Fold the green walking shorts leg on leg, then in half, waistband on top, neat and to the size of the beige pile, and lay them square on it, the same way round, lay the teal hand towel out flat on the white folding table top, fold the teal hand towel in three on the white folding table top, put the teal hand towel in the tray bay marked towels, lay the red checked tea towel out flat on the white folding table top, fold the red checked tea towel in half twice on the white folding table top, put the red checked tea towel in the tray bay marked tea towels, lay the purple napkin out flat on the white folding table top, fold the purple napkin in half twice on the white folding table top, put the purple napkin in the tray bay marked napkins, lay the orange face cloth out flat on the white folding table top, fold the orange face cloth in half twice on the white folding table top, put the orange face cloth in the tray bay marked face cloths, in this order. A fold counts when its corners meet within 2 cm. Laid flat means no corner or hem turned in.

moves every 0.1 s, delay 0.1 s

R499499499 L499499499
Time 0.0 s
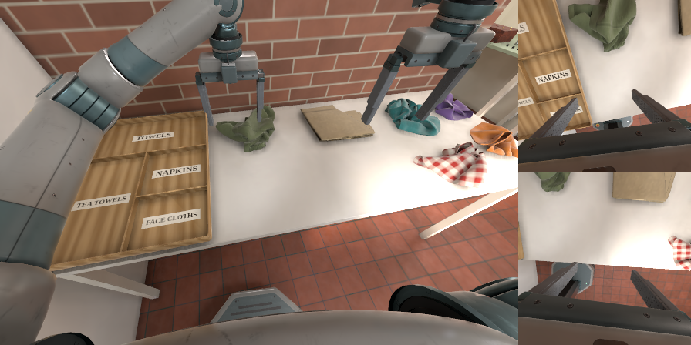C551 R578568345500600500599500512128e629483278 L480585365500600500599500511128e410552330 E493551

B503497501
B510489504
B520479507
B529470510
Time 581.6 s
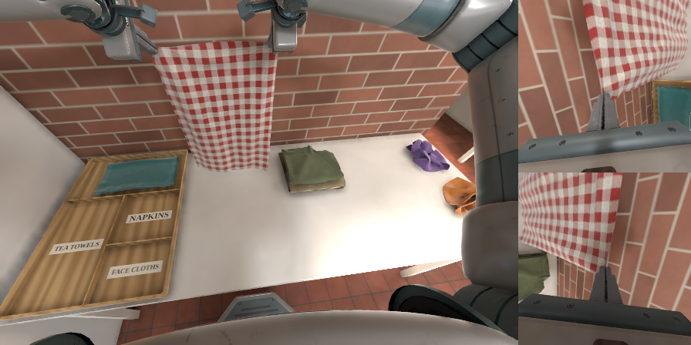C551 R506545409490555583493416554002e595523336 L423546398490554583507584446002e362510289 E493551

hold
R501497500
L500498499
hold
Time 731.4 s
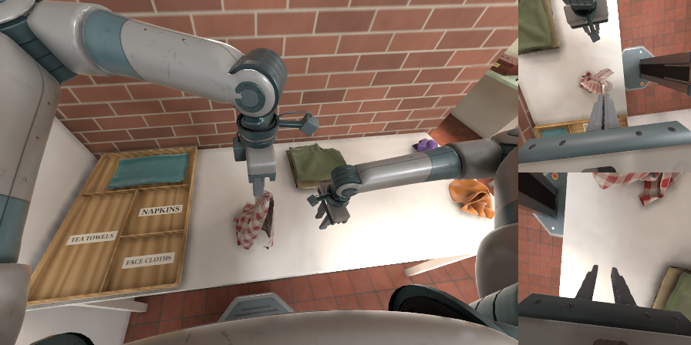C551 R556671325500600500485500599032e633568314 L497599313500600500512500401002e414522327 E493551

hold
hold
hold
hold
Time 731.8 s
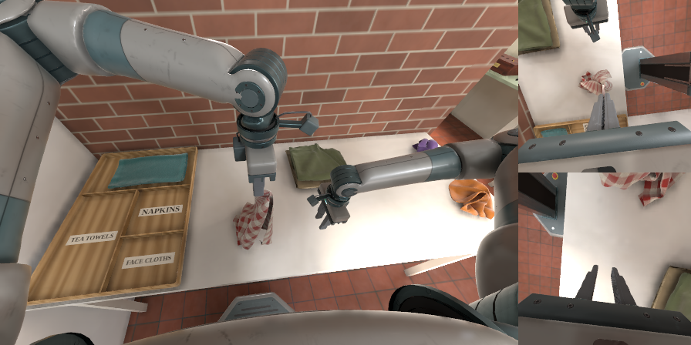C551 R556671325500600500485500599032e633568314 L497599313500600500512500401002e414522327 E493551

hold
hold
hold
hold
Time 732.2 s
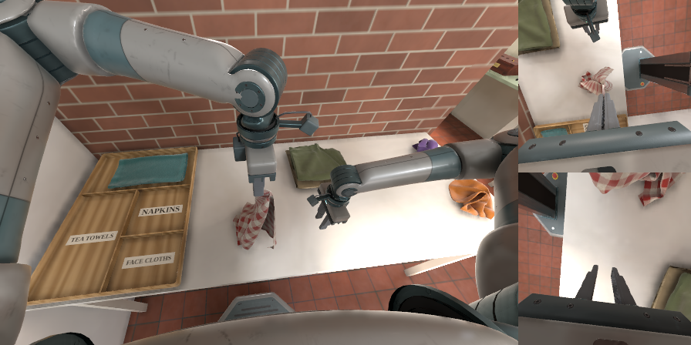C551 R556671325500600500485500599032e633568314 L497599313500600500512500401002e414522327 E493551

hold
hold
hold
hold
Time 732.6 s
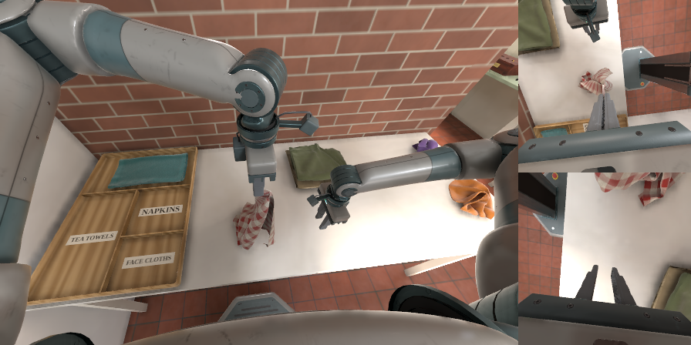C551 R556671325500600500485500599032e633568314 L497599313500600500511500401002e414522327 E493551

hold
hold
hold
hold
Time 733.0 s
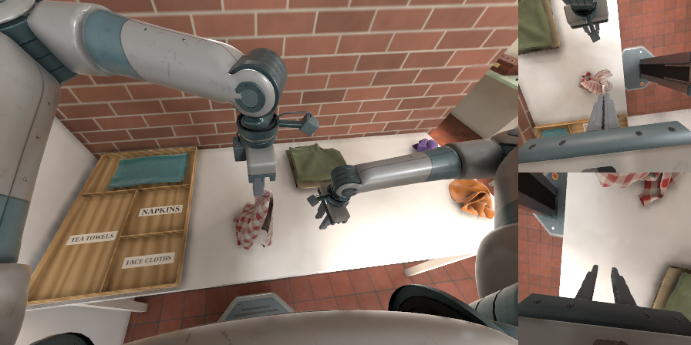C551 R556671325500600500485500599032e633568314 L497599313500600500511500401002e414522327 E493551

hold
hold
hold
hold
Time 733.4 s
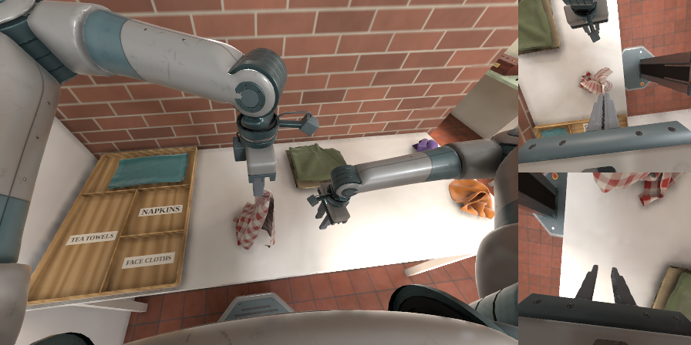C551 R556671325500600500485500599032e633568314 L497599313500600500511500401002e414522327 E493551

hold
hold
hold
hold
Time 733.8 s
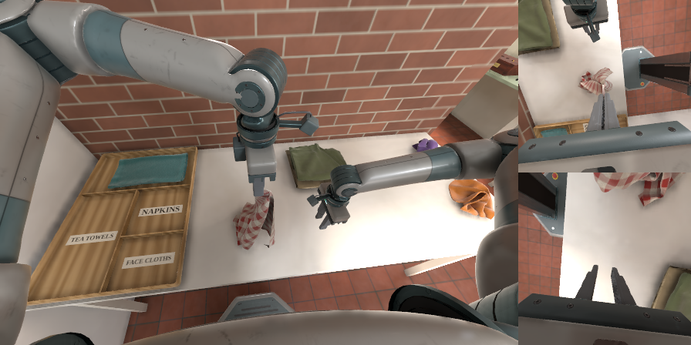C551 R556671325500600500485500599032e633568314 L497599313500600500512500401002e414522327 E493551

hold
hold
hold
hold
R498498502502503501505 L498494507501500500500
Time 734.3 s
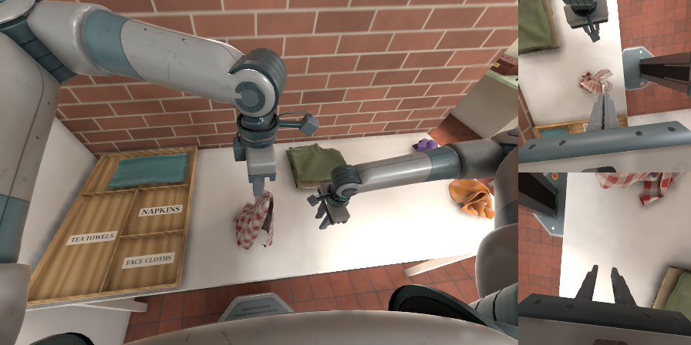C551 R556671325500600500485500599032e633568314 L497599313500600500512500401002e414522327 E493551

R496497507505507502500 L497488515502500500500
R494496512508512504500 L496482524504500500500
R492496517510516506503 L495478528505500500500
R490495520512518507500 L494475531506500501500
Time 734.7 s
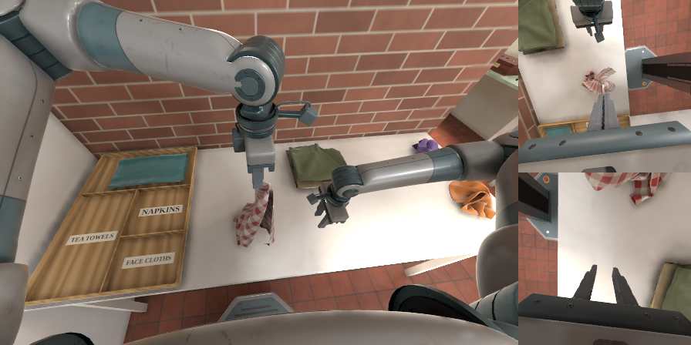C551 R555670327497600505493494600040e633569313 L496596318500600502511502401002e413521326 E493551

R489495521513519507503 L494474532507500501500
R487496521513520507500 L494475533507500501500
R486495521513520508503 L494476533507500501500
R485494521513520508500 L493477534507500501500
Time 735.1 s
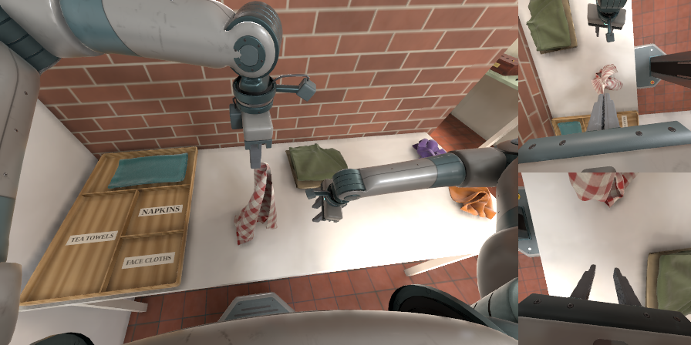C551 R552669334493598519515482597046e635572311 L495589328499600508511509401002e411517325 E493551

R484493520513520508504 L492478535507500501500
R484492519513520508500 L491480535507500500500
R484493518513520507503 L491481534507500500500
R485492517514520507500 L492482533507500500500
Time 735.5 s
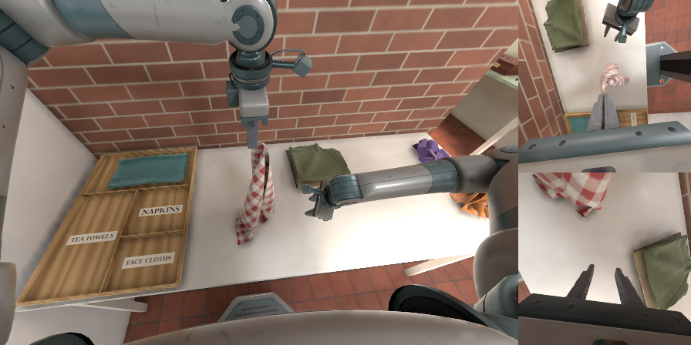C551 R547667341490593534537471588053e634577310 L493582339498599515511515402002e410515323 E493551

R485492516514519507500e486521507 L493482532507500501500e499492496
R484491515514519508500 L494483530506499501500e500492496
R484491514513518509505 L494483528507499501500
R481490514513517511500 L494485526507500501500
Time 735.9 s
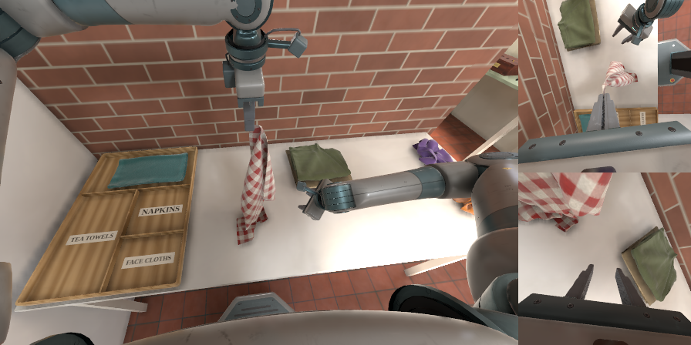C551 R543665346492587549557463574058e630583312 L491577350497598521511521403002e409512322 E493551

R480490514513515514500 L493486526507500500500
R477489513514513516500 L492488525506500500500
R476488512514512517503 L492488526506500500500
R474487512514511517500 L493489526506500501500
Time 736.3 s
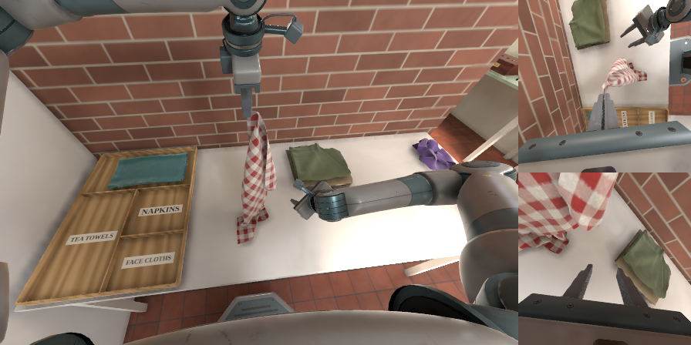C551 R537662351489578562573464558061e626591312 L489573358497596528511528405002e409510321 E493551

R473487512514511517500 L494489526507500501500
R471487512514511517500e480529499 L494490526507500501500
R470487510514512517504e476531500 L494490526507500500500
R468487509515512516500e471533501 L494491526506500500500
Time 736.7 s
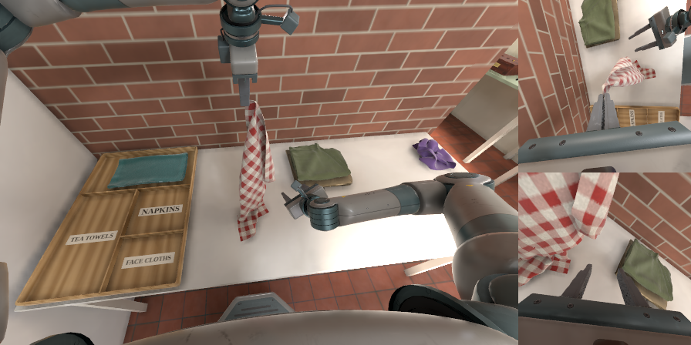C551 R528658355485565574585471543065e622600310 L487570367496594534510534407002e408510321 E493551

R466486508515512516500 L494491525506500500500
R465485508515512517500 L494492524506500501500
R465483507514511517504 L494492524507500501500
R465482506514511517500 L495492523507500501500
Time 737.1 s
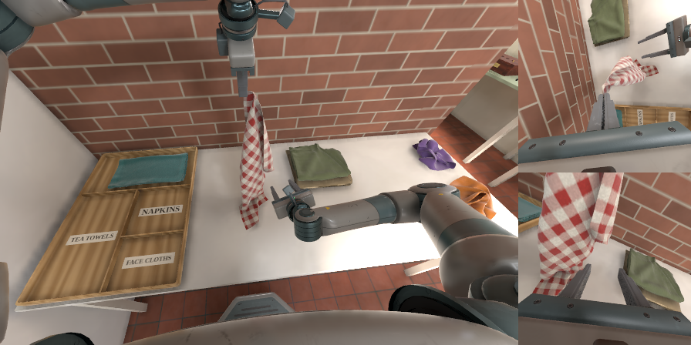C551 R518655358485550585594482527069e613611310 L486568375495592539510540409002e409510321 E493551

R467483504514511516500e459532499 L495493522507500501500
R470485503512510514500 L495494519506500500500
R476489502510508512500 L495495516
R484493501 L496497510503500500500
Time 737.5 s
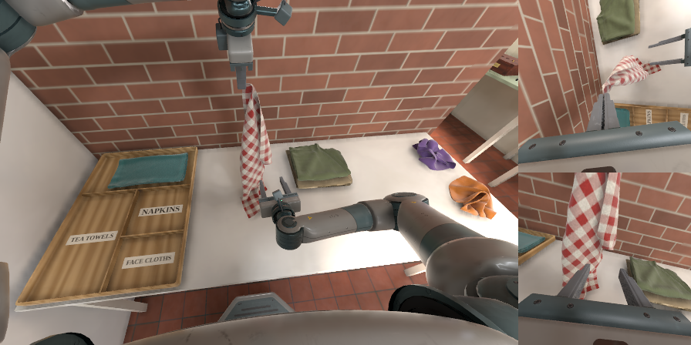C551 R508650360488535593599497514069e599623310 L485566383495589545510546412002e409510321 E493551

R492496500504503504504
hold
R499498498501500501497
hold
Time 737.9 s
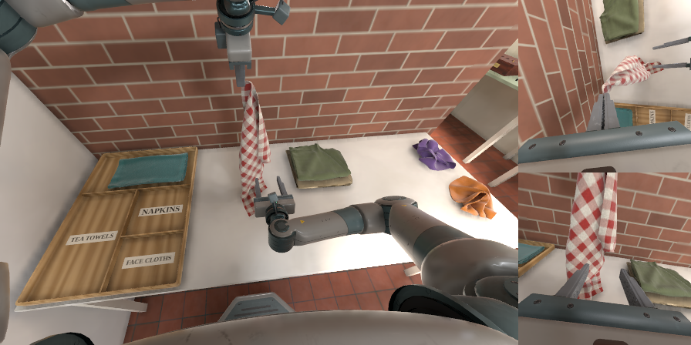C551 R506649360490531595599500511073e596625309 L484565384494588547510547412002e409511321 E493551

hold
hold
hold
hold
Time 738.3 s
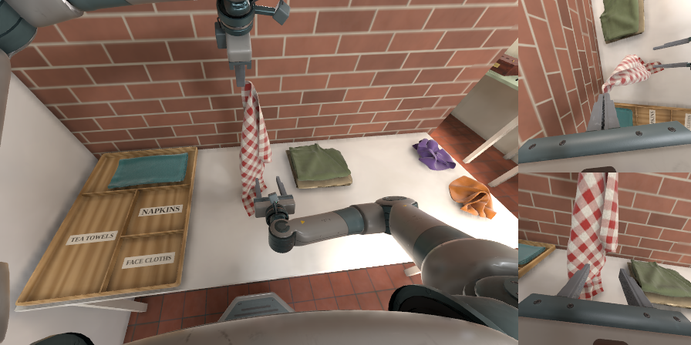C551 R505649360489531594599500512070e596625309 L484565384494588547510547412002e409511321 E493551

hold
hold
hold
hold
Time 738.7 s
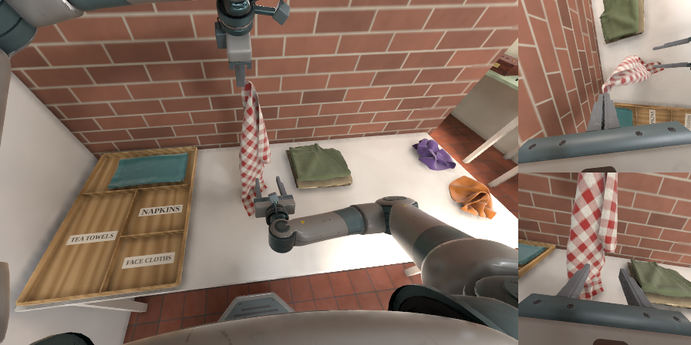C551 R505649360489531594599500512070e596625309 L484565384494588547510547412002e409511321 E493551

hold
R501501499 L489499513502500500500e496502499
R503503499 L477499529504500500500e490505499
R505504498 L464498545506500500500
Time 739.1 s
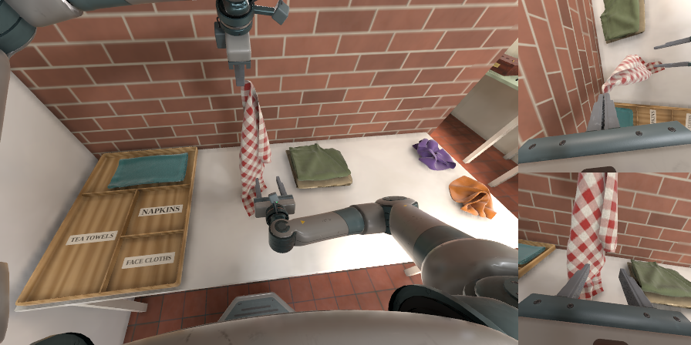C551 R506649360489531594599500512070e596625309 L482565388494588548510548413002e408510321 E493551

R506505498 L456496553508500501500
R506506497499500499500 L456496554510500501500
R507506497 L460495551511500501500
R507505496 L467496545511500501500
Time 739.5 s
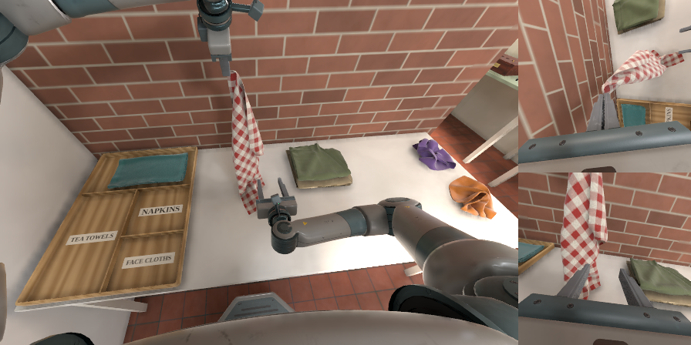C551 R508651360489531594599500512070e598625308 L471565402494584554509554416002e404513320 E493551

R508505496 L473497539511500501500e492510501
R508506497 L479498532511500501500
R508507497 L484498526510500501500
R508507497499500500500 L489497519510500501500
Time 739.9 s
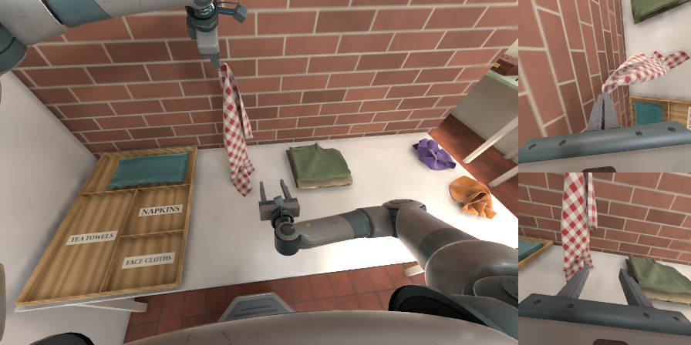C551 R510653359489532594599500512070e601625306 L462564416493577563509564424002e400517320 E493551

R508506497e507496499 L494497512509500501500
R508506497 L501501502505500501500
R507506497 L508505493500500500500
R507507497499500500500 L519512483494500499500
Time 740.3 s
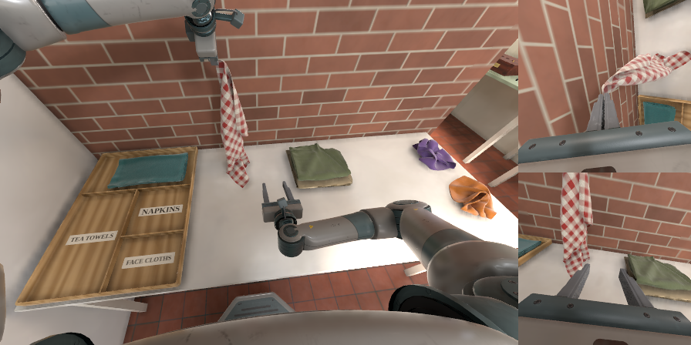C551 R513655358489533594599500512070e603624305 L461564419492573568508569428002e399518320 E493551

R508507497 L528517475491500499500
R508507497 L535521469490500499500
R508507497499500500500 L538521466490500499500
R506506497 L538519465490500499500e524501508
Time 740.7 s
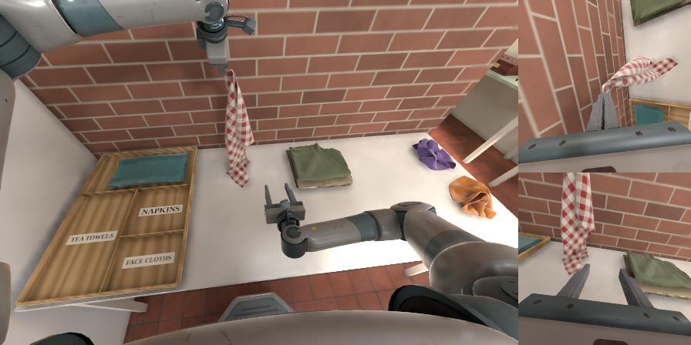C551 R515658358489534594599500512070e606624303 L470571411493579561509561422002e404519323 E493551

R505505497 L536516466491500499500e524500507
R504505498 L533514468492500499500e522500507
R503504498 L530512469492500499500e520501506
R503503499 L528511470493500499500
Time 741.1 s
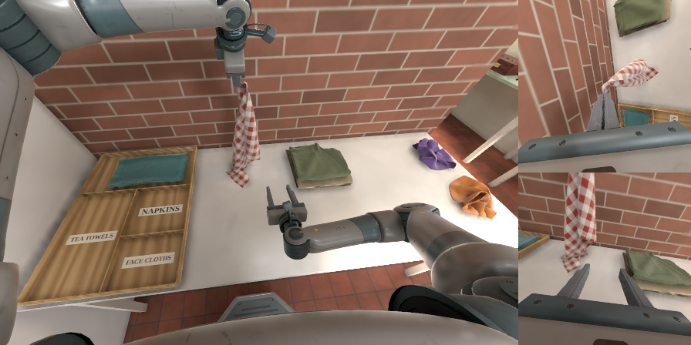C551 R517659357489534593599500512070e607624303 L480575402494584554509555417002e409519324 E493551

R503503499 L528511471493500499500
R504503498 L528510472493500499500
L527509472493500499500
R503502497 L527508472493500499500
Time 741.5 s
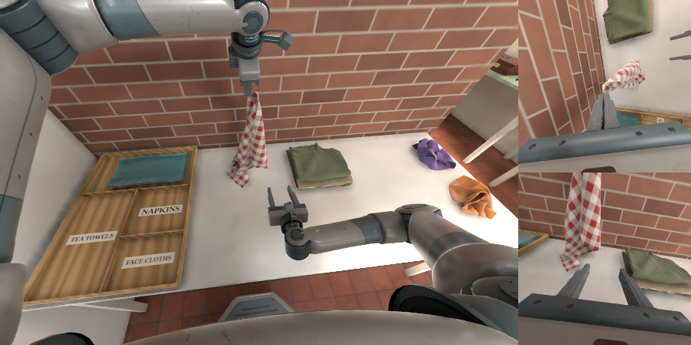C551 R518661357489534593599500512070e608624302 L490579392494588547510547412002e416519326 E493551

L527507473494500499500
R501501498 L522505476494500499500
L517503481
L510501487
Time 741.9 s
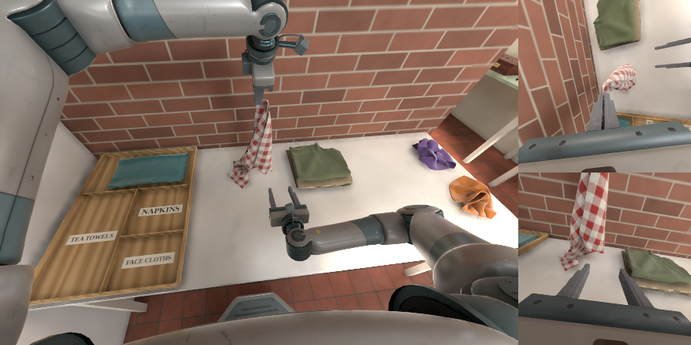C551 R518661357489534593599500512070e609624301 L497581386495591542510542410002e420519327 E493551

L504500493498500500500
hold
L499499498
hold
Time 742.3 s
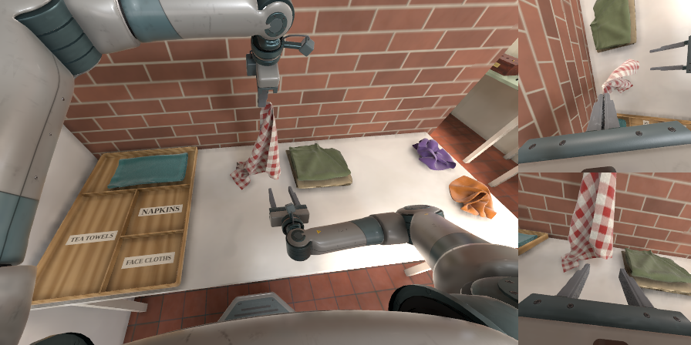C551 R519661357489534593599500512070e609624301 L499582384495591540510540409002e423520328 E493551

hold
hold
hold
hold
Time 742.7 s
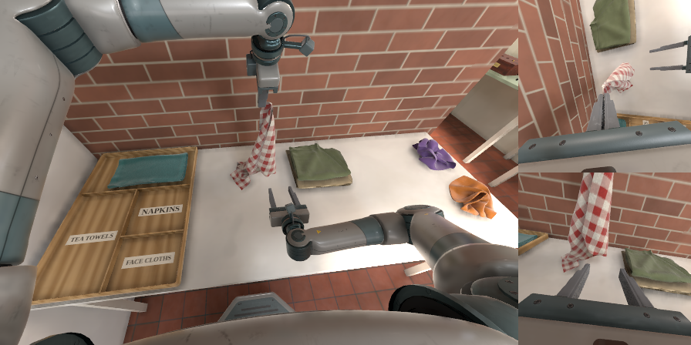C551 R519661357489534593599500512070e609624301 L499582384495592540510540409002e423520328 E493551

hold
hold
hold
hold
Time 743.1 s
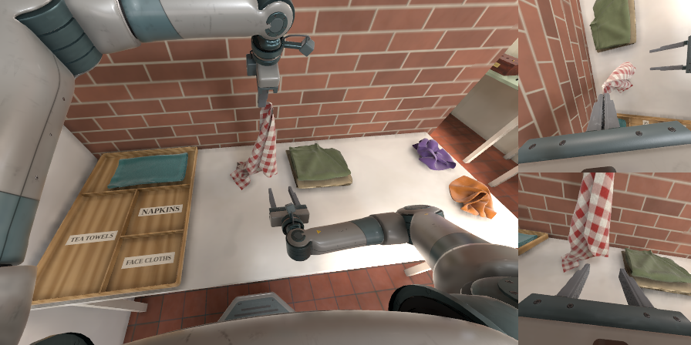C551 R519661357489534593599500512070e609624301 L499582384495591540510540409002e423520328 E493551

hold
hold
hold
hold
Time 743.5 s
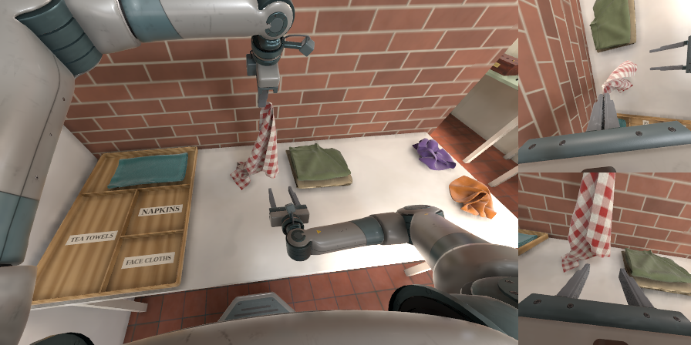C551 R519661357489534593599500512070e609624301 L499582384495591540510540409002e423520328 E493551

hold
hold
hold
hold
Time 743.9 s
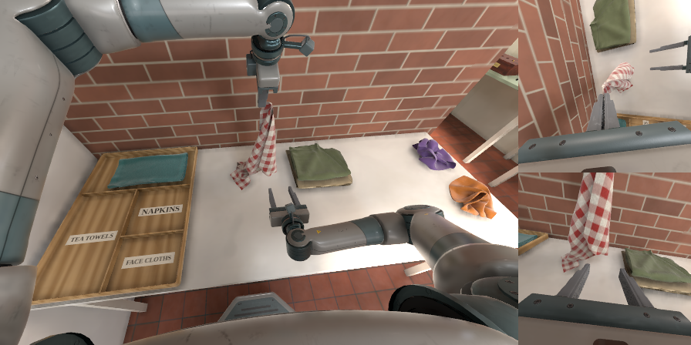C551 R519661357489534593599500512070e609624301 L499582384495591540510540409002e423520328 E493551

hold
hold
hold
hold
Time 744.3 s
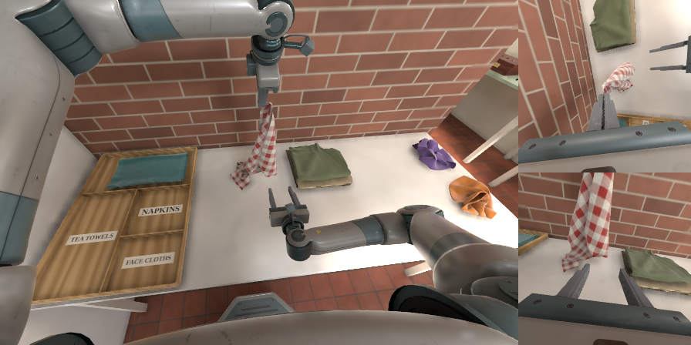C551 R519661357489534593599500512070e609624301 L499582384495591540510540409002e423520328 E493551

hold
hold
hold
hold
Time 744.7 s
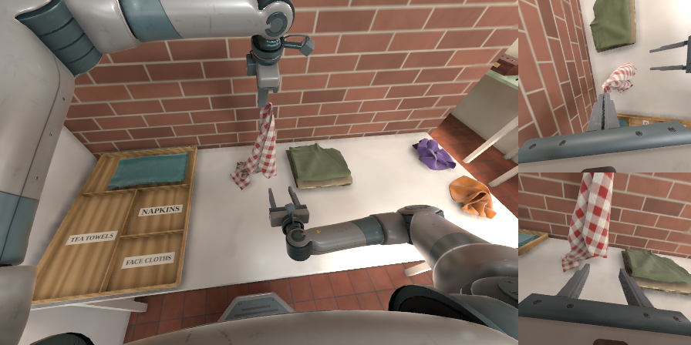C551 R519661357489534593599500512070e609624301 L499582384495591540510540409002e423520328 E493551

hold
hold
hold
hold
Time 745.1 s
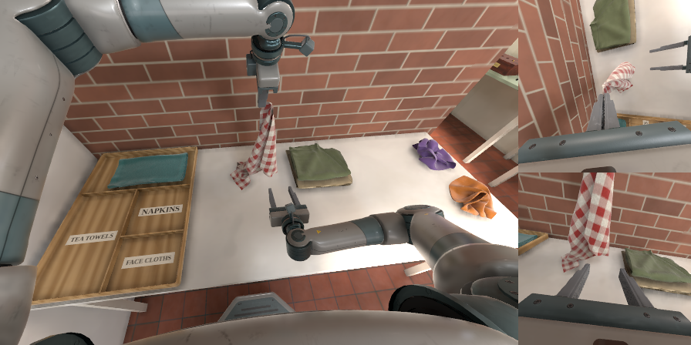C551 R519661357489534593599500512070e609624301 L499582384495591540510540409002e423520328 E493551

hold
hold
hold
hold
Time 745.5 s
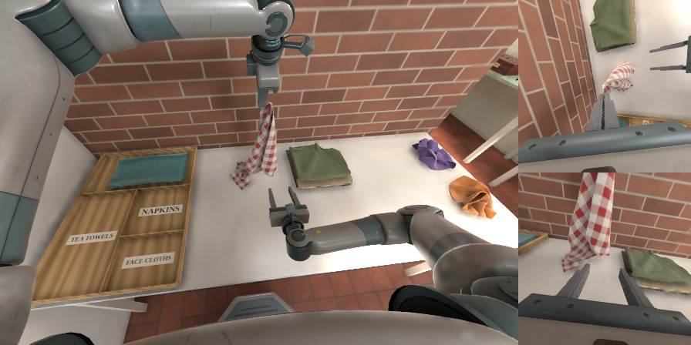C551 R519661357489534593599500512070e609624301 L499582384495591540510540409002e423520328 E493551

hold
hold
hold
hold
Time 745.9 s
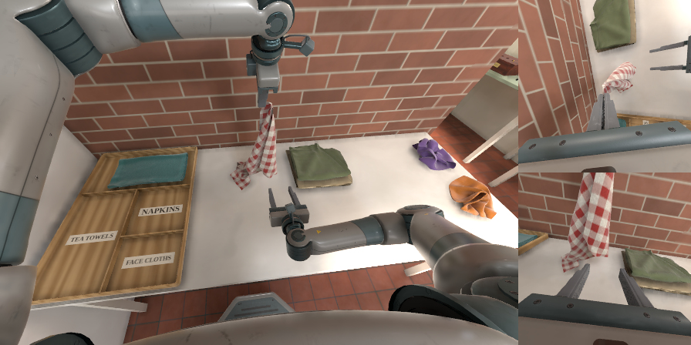C551 R519661357489534593599500512070e609624301 L499582384495591540510540409002e423520328 E493551

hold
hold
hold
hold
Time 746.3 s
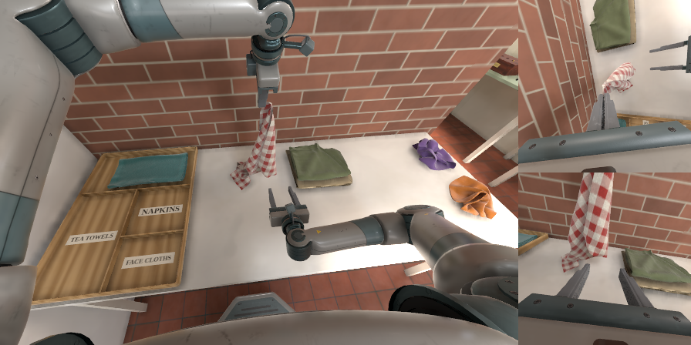C551 R519661357489534593599500512070e609624301 L499582384495591540510540409002e423520328 E493551

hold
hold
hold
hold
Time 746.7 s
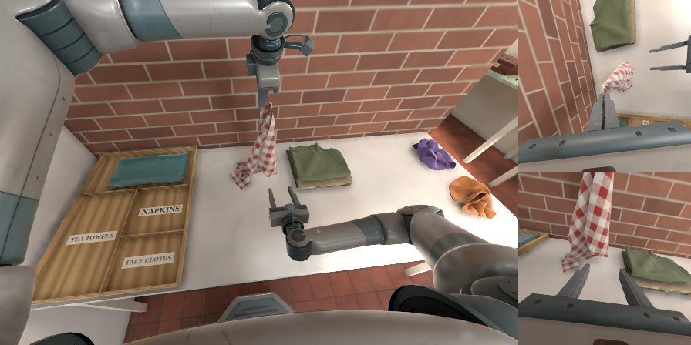C551 R519661357489534593599500512070e609624301 L499582384495591540510540409002e423520328 E493551

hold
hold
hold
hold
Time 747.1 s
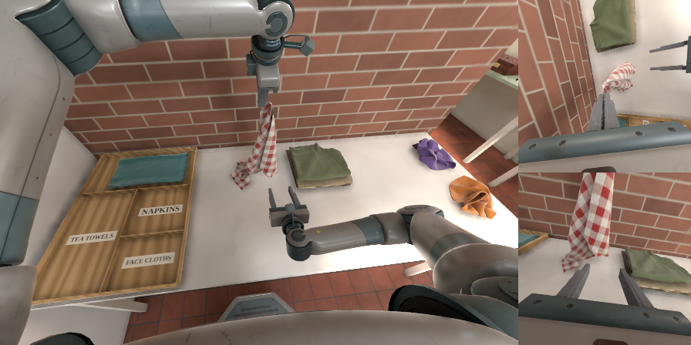C551 R519661357489534593599500512070e609624301 L499582384495591540510540409002e423520328 E493551

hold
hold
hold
R502501490498500500500 L500501489497500499500
R505502480496500499500e504499496 L500504480493500499500e499501500
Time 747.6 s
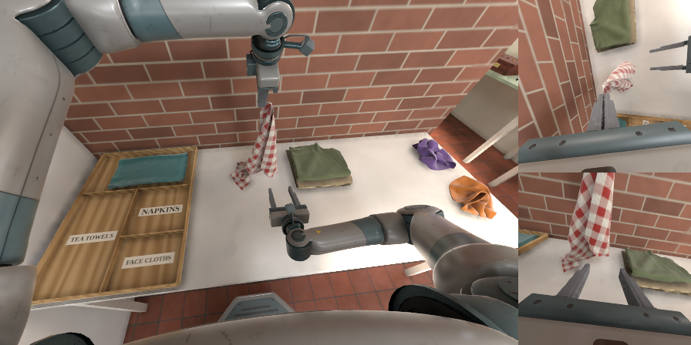C551 R519661357489534593599500512070e609624301 L499582384495592540510540409002e423520328 E493551

R508503468493500499500e507500493 L501507467489500498500
R510503461492500499500e508501491 L501509459485500498500
R509504459491500499500e507503489 L501511455483499498500
R508506459490501499500e505505489 L500513455482499498500
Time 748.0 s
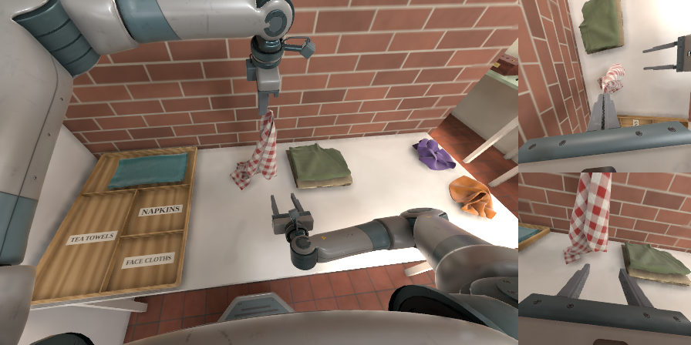C551 R522663346489542590599500512070e611624298 L500585373497596527511527404002e421520328 E493551

R505506461490500498500e502506489 L499514457484496498500
R503506463491500498500e500507490 L499516458485494498500
R501506466492500499500e498507492 L498517458487492498500
R500505469492500499500 L498517459488491498500
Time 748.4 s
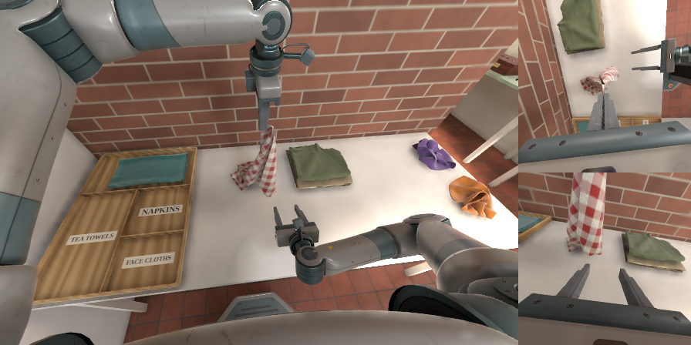C551 R523665336490550586599500512070e612626295 L500589361498599513515513402002e420523328 E493551

R499503475493500499500 L498515465489492498500
R499503480494500499500 L498512472491493498500
L498507482
R499501493
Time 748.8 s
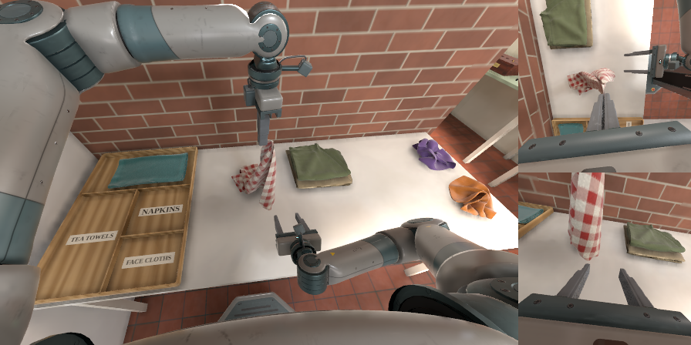C551 R523666328490557582599500512070e611628293 L500594351499600502524502403002e418527329 E493551

hold
hold
hold
hold
